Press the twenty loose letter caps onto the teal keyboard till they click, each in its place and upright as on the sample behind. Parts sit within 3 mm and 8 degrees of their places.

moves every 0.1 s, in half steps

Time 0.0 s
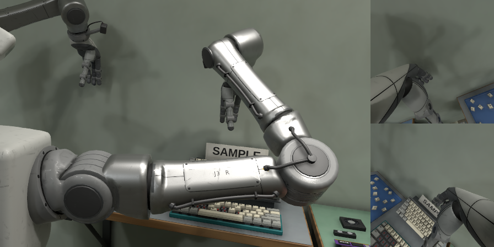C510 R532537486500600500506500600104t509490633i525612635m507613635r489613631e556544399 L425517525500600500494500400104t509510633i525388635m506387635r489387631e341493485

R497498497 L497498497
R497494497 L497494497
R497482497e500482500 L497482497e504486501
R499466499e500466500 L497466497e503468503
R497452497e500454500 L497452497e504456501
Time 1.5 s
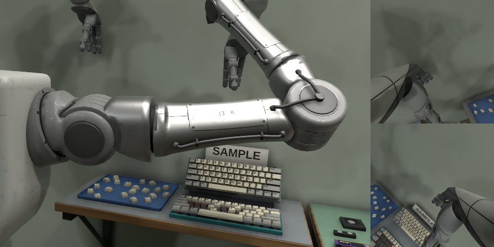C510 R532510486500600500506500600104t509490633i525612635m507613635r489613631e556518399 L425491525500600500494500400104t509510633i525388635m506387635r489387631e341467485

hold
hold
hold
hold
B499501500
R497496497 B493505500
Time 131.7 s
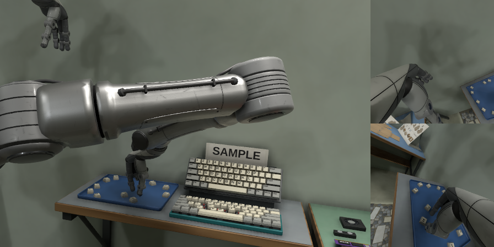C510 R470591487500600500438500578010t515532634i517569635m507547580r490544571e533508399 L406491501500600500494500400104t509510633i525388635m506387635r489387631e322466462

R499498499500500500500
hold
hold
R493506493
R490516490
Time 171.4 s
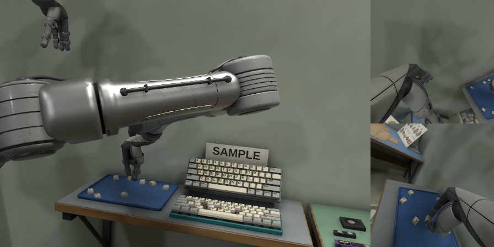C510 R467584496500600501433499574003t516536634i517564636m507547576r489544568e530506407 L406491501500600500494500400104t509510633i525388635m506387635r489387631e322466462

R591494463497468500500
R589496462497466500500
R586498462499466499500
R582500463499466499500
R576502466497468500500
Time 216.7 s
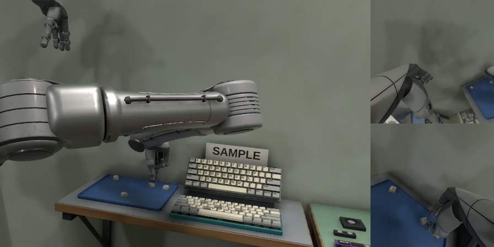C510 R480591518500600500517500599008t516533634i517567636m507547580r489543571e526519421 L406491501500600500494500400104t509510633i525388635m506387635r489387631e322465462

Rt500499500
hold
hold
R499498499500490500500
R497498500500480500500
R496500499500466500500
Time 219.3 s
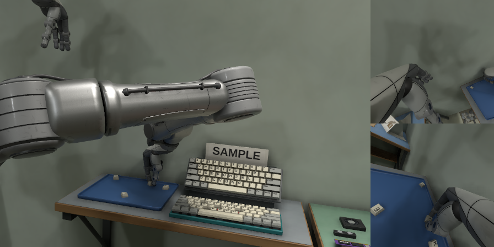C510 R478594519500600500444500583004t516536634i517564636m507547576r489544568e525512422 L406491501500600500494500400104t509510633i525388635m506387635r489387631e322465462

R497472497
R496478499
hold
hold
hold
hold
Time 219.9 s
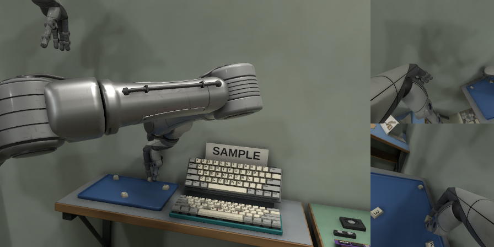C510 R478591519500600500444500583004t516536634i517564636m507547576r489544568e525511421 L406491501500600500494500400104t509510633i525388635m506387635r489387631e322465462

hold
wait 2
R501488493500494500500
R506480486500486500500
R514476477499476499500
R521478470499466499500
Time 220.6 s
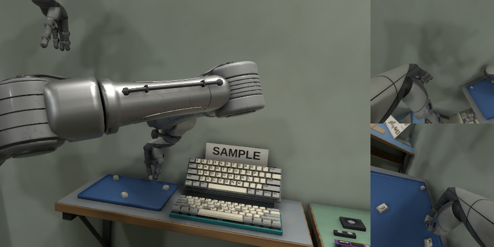C510 R480588516500600500436500577004t516536634i517564636m507547576r489544568e526509419 L406491501500600500494500400104t509510633i525388635m506387635r489387631e322465462

R528480460500454500500
R533482453500444500500
R538484448499436501500
R541486442499430501500e501514501
R545488438497424500500e497510508
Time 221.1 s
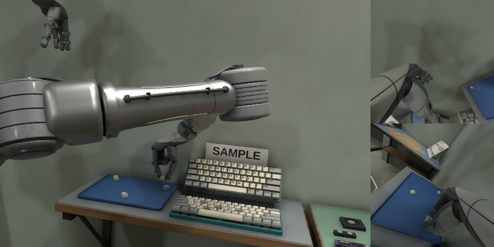C510 R490584504500600501406499535004t516536634i517564636m507547576r489544568e528511415 L406491501500600500494500400104t509510633i525388635m506387635r489387631e322465462

R548490435497420500500e494512514
R550492434497418500500e493512518
R552494431496416499500
R552496431497416497500
R551500432497418497500
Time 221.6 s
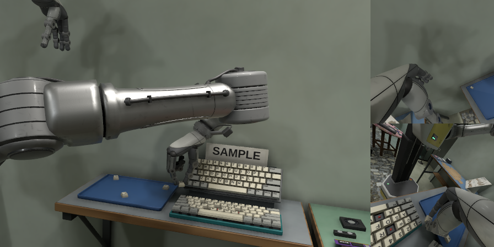C510 R503583487499600502408500462003t516536634i517564636m507547576r489544568e528513415 L406491501500600500494500400104t509510633i525388635m506387635r489387631e322465462

R547502436496422499500
R544504439496426499500
R540506443497432497500e501500496
R537508449497440497500e503500492
R533510456497450497500e503500492
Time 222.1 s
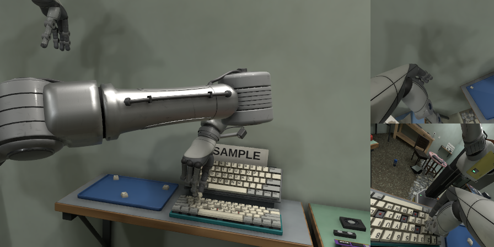C510 R515585472499600501449500414003t516536634i517564636m507547576r489544568e529513412 L406491501500600500494500400104t509510633i525388635m506387635r489387631e322465462

R527512465497458497500
R517514475500470497500
R510514484500480497500
R504508490
hold
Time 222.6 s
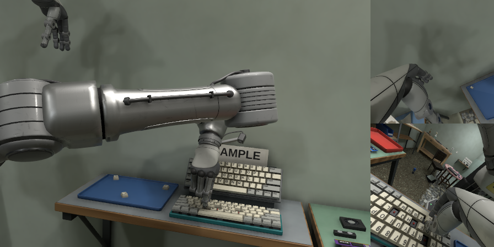C510 R520588466500600500472500404003t516536634i517564636m507547576r489544568e530513410 L406491501500600500494500400104t509510633i525388635m506387635r489387631e322465462

hold
hold
R499502499
R501506499
hold
R499502499t499502500
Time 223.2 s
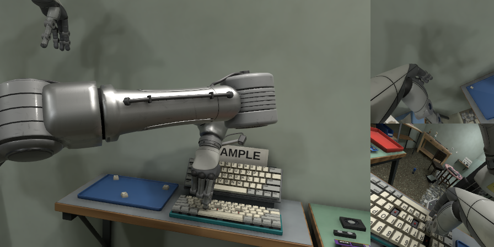C510 R520589466500600500471500404003t516536634i517564636m507547576r489544568e530514410 L406491501500600500494500400104t509510633i525388635m506387635r489387631e322465462

Rt500501500i500499500
Rt500500499i500501500
Rt500499500
Rt500499500i500502500
Rt500499500i500502500
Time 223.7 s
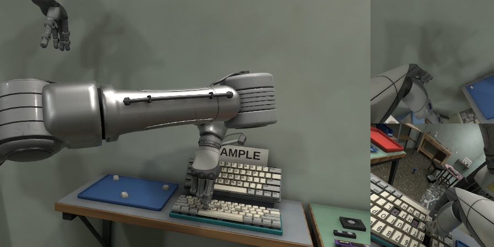C510 R520589466500600500471500404005t516534634i517564635m507547576r489544568e530514410 L406491501500600500494500400104t509510633i525388635m506387635r489387631e322465462

Rt499498500i499504500
Ri499504500
Rt500497500i499504501
R497494500503500500500t499496500i499505501
R499488504506500500500
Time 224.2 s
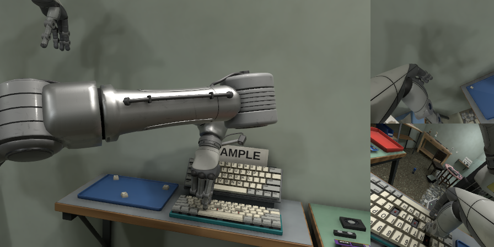C510 R520589466500600500472500404010t515531634i516568636m507547576r489544568e530514410 L406491501500600500494500400104t509510633i525388635m506387635r489387631e322465462

R504488513510500496500t500501500m500500501r500500501
R507492521513500496500i500500499m500500502r500499502
R504496516m500500502r500499503
R501500507m500500502
R499504501501500499500m500500502
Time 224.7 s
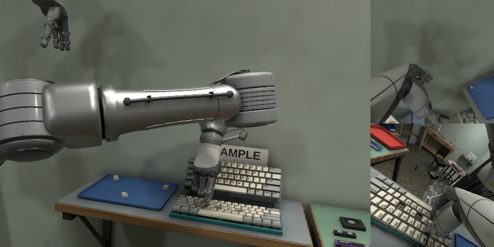C510 R522588471502600507472507404010t516532634i516569635m507547579r489543570e530513410 L406491501500600500494500400104t509510633i525388635m506387635r489387631e322465462

R499504499r500500501
R497504497
R497506497i500500501
hold
hold
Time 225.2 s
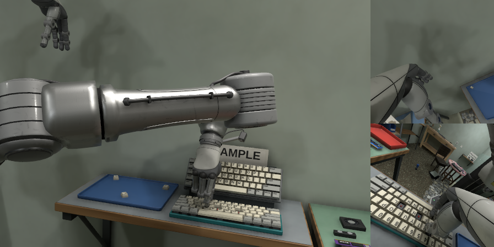C510 R522589470502600507472508404009t516532634i517568635m507547580r489543571e530514410 L406490501500600500494500400104t509510633i525388635m506387635r489387631e322465462

hold
R499496501492500503500
R499486501486500506500t500501500i500499500
R496480504489506503500t501504500i501495500
R490478504496514501500i501494500
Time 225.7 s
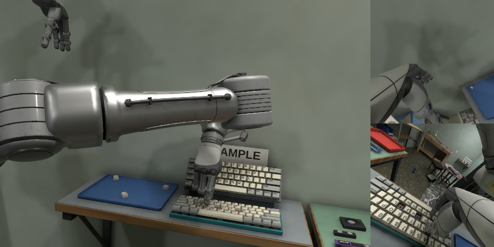C510 R522587471500600500470500405007t516533634i517567636m507547580r489543571e529515413 L407491502500600500494500400104t509510633i525388635m506387635r489387631e322465462

R484478507500524500500t500504500i500495500
R480480511500536500500t500503500i500494500
R477484520500548500500t500503500i500494500
R472488525500556500500t501504501i501494500
R466488531500564500500t501504500i501495499e496494507
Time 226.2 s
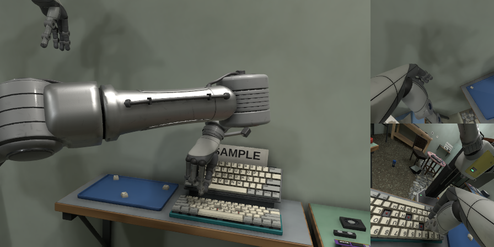C510 R517583476500600500438500421000t517539634i518558636m507547580r489543571e528514415 L406491501500600500494500400104t509510633i525388635m506387635r489387631e322465462

R463488534500572500500t501505500e497488503
R462488535503578500500t501505500e504494493
R459492538503582500500t501505500e507494482
R459494541501584501500t500503499i500496499m500500499r500500499e507490479
R460494545501584501500t500503499m500500498r500500498
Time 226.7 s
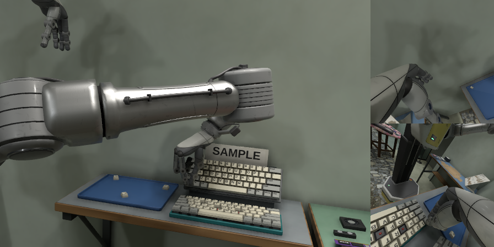C510 R507582486501600499402500481000t517543635i518557636m507547580r489543571e529511411 L406490501500600500494500400104t509510633i525388635m506387635r489387631e322465462

R460496545504584501500m500500497r500500497
R462500547504584501500m500500497
R465502547503580500500
R466502548503574500500r500501499
R469506548504568499500e496484504
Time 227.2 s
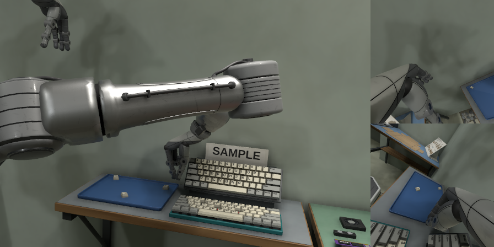C510 R497582499500600498415501552000t517543635i518556636m507547576r489544568e531508406 L406491501500600500494500400104t509510633i525388635m506387635r489387631e322465462

R472508548504562499500e493486513
R477508548506554500500e493498518
R483512545506544500500
R490514544503530500500
R496514541503518500500
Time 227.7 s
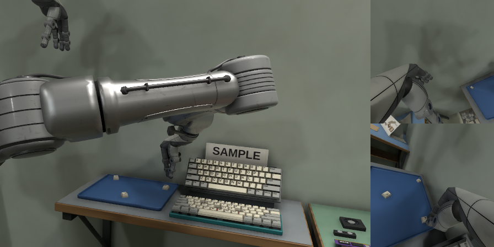C510 R493585512499600499446501584000t517543635i518556636m507547576r489544568e529507412 L406491501500600500494500400104t509510633i525388635m506387635r489387631e322465462

R497510525
R499504507503504497500
hold
R499496496501500499500
hold
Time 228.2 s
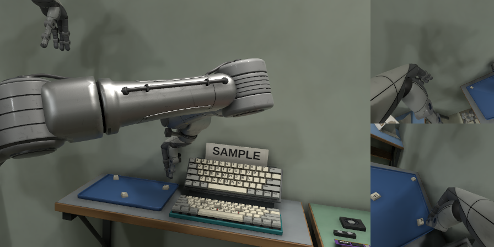C510 R493587516500600500450500586000t517543635i518556636m507547576r489544568e528508414 L406491501500600500494500400104t509510633i525388635m506387635r489387631e322465462

hold
hold
hold
Re501514501
Re506532497
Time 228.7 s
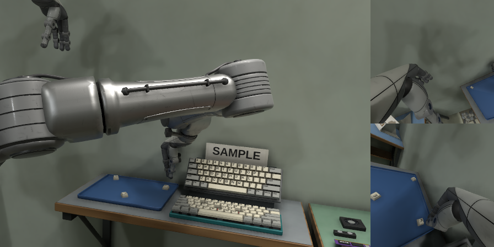C510 R493587516500600500450500586000t517543635i518556636m507547576r489544568e528509414 L406491501500600500494500400104t509510633i525388635m506387635r489387631e322465462

Re507546496
Re507556496
Re506558497
Re506560497
R496498499e501566499 Le503506503
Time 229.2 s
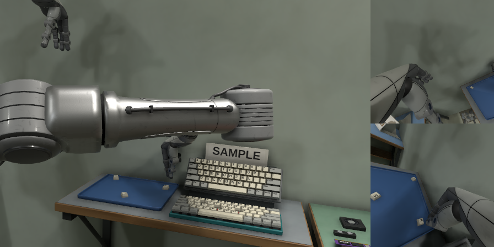C510 R493587516500600500450500586000t517543635i518556636m507547576r489544568e530522411 L406491501500600500494500400104t509510633i525388635m506387635r489387631e322465462

Re499568499
Re494574500
Re490580501
Re484582507
Re479584510
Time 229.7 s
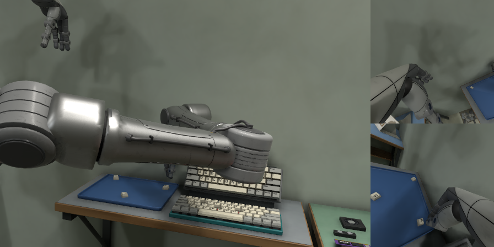C510 R493587516500600500450500586000t517543635i518556636m507547576r489544568e529541410 L406491501500600500494500400104t509510633i525388635m506387635r489387631e322465462

Re473586513
Re465588518
Re469566517
hold
hold
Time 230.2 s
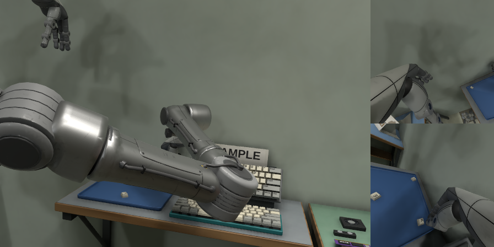C510 R493587516500600500450500586000t517543635i518556636m507547576r489544568e523559412 L406491501500600500494500400104t509510633i525388635m506387635r489387631e322465462

hold
R497498497500510500500
R497502497500520500500
R496506496500536500500
R494508494500548500500
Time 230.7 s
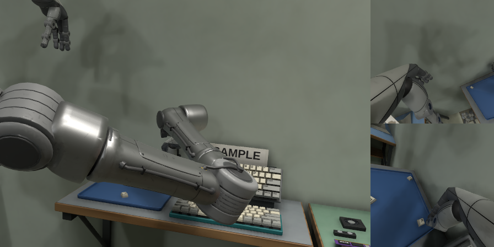C510 R493588516500600500463500593000t517543635i518556636m507547576r489544568e523560410 L406491501500600500494500400104t509510633i525388635m506387635r489387631e322465462

R492510494501558499500
R492512494501562499500
R492512494500562500500
R493510496500556500500
R493508496500542497500
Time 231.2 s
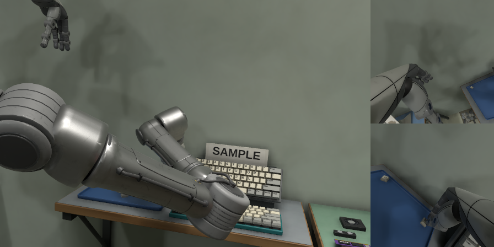C510 R492591515499600500516500599000t517543635i518556636m507547576r489544568e519568411 L406491501500600500494500400104t509510633i525388635m506387635r489387631e322465462

R494506497500528497500
R496506499499514499500
R496510499
R492508500
R489500500
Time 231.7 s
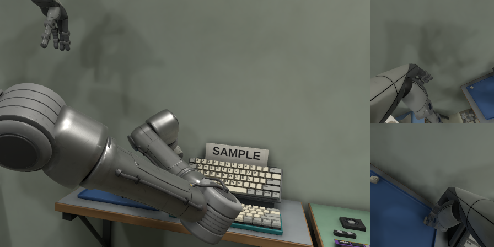C510 R491594515500600500529500596000t517543635i518556636m507547576r489544568e516571412 L406491501500600500494500400104t509510633i525388635m506387635r489387631e322465462

R489492500
R496486499
R503482497t500500499i500501500m500500501r500499501
R507482493t499494499i499508500m500500503r500499502
R506488494t498490499i498516501m500500504r500499503
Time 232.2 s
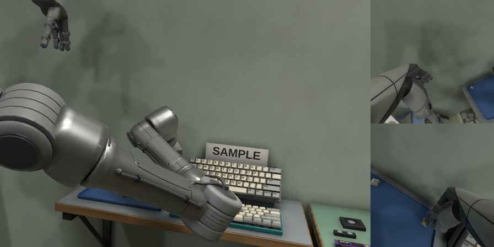C510 R490591515500600500529500596000t517541634i518558636m507547578r489544569e517570413 L406491501500600500494500400104t509510633i525388635m506387635r489387631e322465462

R501494496i499512500r500500503
Rt499494500
hold
hold
hold
R494506500501504499500
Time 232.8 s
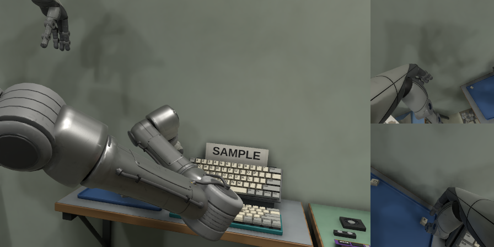C510 R491590514500600500529500596010t515532634i517569636m507547580r489544571e517570413 L406491501500600500494500400104t509510633i525388635m506387635r489387631e322465462

R492516500501508499500
R490522499
R493518499
R496514499
R499508499
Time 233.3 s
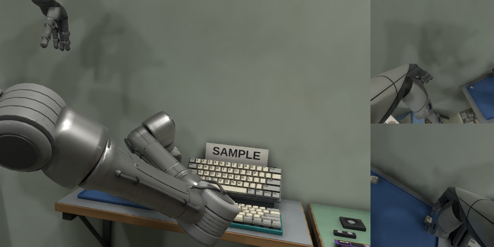C510 R490596515500600500532500595010t515532634i517569636m507547580r489544571e515573413 L406491501500600500494500400104t509510633i525388635m506387635r489387631e322465462

hold
hold
Rt500501500i499498500
Rt501505500i500495500
hold
Rt500502500i500498500
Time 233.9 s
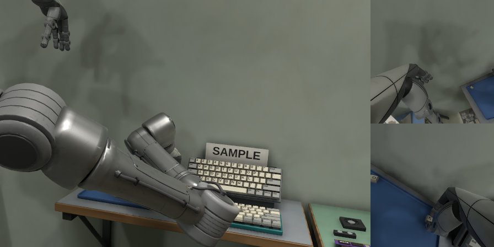C510 R490596515500600500532500595005t516535634i517566636m507547580r489544571e515573413 L406491501500600500494500400104t509510633i525388635m506387635r489387631e322465462

Rt500502500i501496499m500500498r500500499
Rm500500497r500500497
Rm500500497
Rt500503499r500500498
Rm500500498
R499492499r500500499
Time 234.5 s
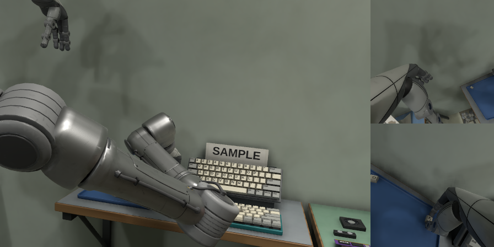C510 R490596515500600500532500595004t516536634i517564635m507547577r489544568e515573413 L406491501500600500494500400104t509510633i525388635m506387635r489387631e322465462

R499484499
R497474497
R497472497
R499480499
R499490499
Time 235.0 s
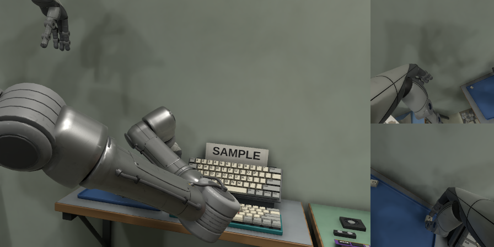C510 R490591515500600500532499595004t516536634i517564635m507547576r489544568e516571414 L406491501500600500494500400104t509510633i525388635m506387635r489387631e322465462

hold
hold
R490490445
R485482394
R490478380
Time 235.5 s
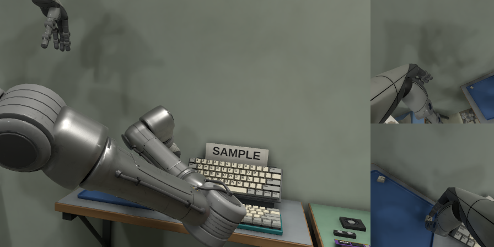C510 R488590504500600501532499595004t516536634i517564635m507547576r489544568e519572406 L406491502500600500494500400104t509510633i525388635m506387635r489387631e322465462

R501478388
R514482404
R526484418496498501500
R535486428
R544486436
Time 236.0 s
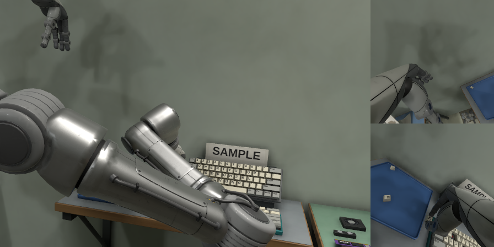C510 R493585480500600501531500595004t516536634i517564635m507547576r489544568e527568384 L406491502500600500494500400104t509510633i525388635m506387635r489387631e322465462

R551488443
R557490452499498499500
R562492460
R565492469
R566494476
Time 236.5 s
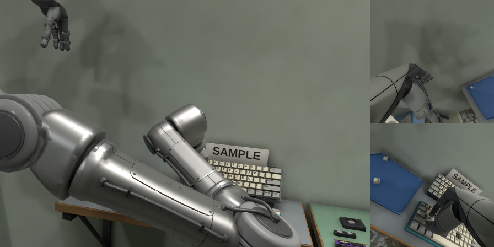C510 R509583468500600500530500595004t516536634i517564635m507547576r489544568e530564366 L406491501500600500494500400104t509510633i525388635m506387635r489387631e322465462

R569498482500498500500
R569500485
R568500489
R564500493
R559502497
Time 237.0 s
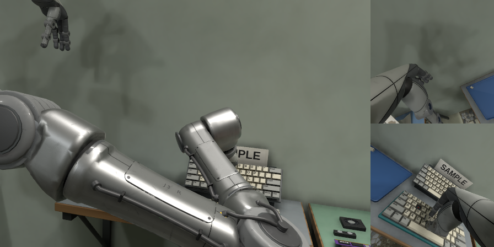C510 R528584465499600500529501596004t516536634i517564635m507547576r489544568e530562358 L406491501500600500494500400104t509510633i525388635m506387635r489387631e322465462

R555504499500498497500
R548508500
R541510501501500499500
R533510501
R523512500
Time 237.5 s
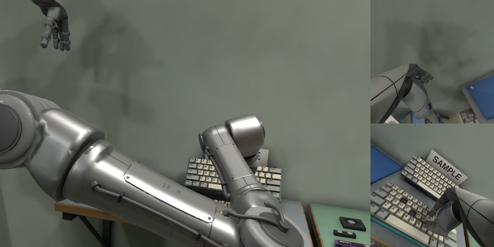C510 R541586466500600500528500596004t516536634i517564635m507547576r489544568e530562357 L406491501500600500494500400104t509510633i525388635m506387635r489387631e322465462

R514512500
R506508500
hold
R497498497
hold
hold
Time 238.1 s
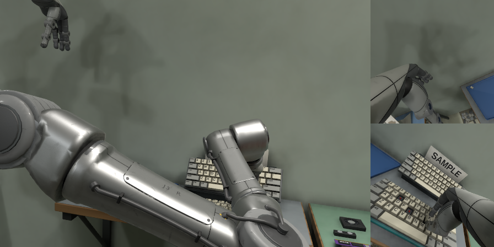C510 R543589466500600500529500596004t516536634i517564635m507547576r489544568e530563357 L406491501500600500494500400104t509510633i525388635m506387635r489387631e322465462

R497500497
R497502497
R499502499
R499502499t501502500
Rt500501500i500499500
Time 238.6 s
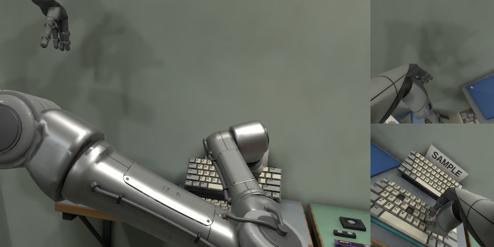C510 R543589466500600500529500596004t516536634i517564635m507547576r489544568e529563357 L406491501500600500494500400104t509510633i525388635m506387635r489387631e322465462

Rt500499500i500501500
hold
Rt500499500i500502500
Rt500499500
Rt500498500i500503500
